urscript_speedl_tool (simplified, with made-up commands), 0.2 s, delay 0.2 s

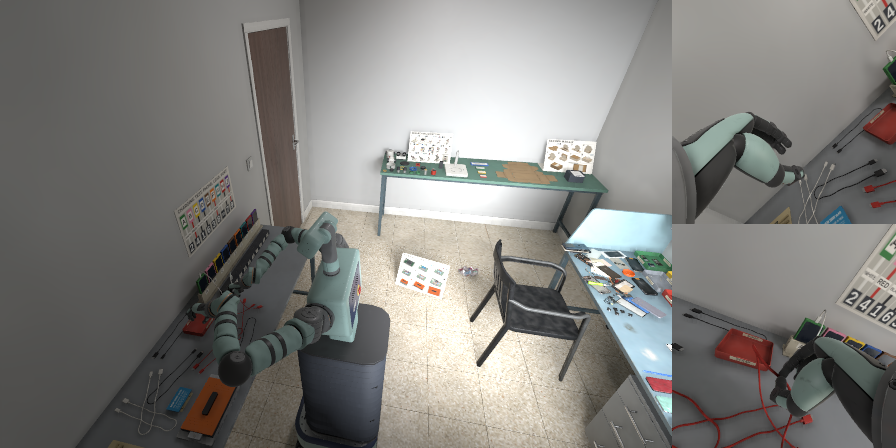R -526 1213 1155, -24 94 -26, -85 -7 52, 0, tips 15 32 90, 16 43 91, 6 37 54. L -535 1001 853, -33 94 8, 92 34 -20, 28, tips 13 -19 105, 18 -60 105, 4 -60 105. Base. Camera 2147, -1 55 83, 100 1 0

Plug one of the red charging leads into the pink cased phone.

right: speedl(in_tool([-0.088, 0.014, -0.173, -0.05, 0.33, -0.29]), a=5)
right: rq_move(254)
right: set_thumb([0.000, 0.000, 0.000])
right: set_index([0.000, 0.000, 0.000])
right: set_middle([0.000, 0.000, 0.000])
left: speedl(in_tool([0.002, -0.001, 0.000, 0.00, 0.00, 0.00]), a=5)
left: rq_move(166)
left: set_thumb([0.000, 0.000, 0.000])
left: set_index([0.000, 0.000, 0.000])
left: set_middle([0.000, 0.000, 0.000])
set_base([0.000, 0.000, 0.00])
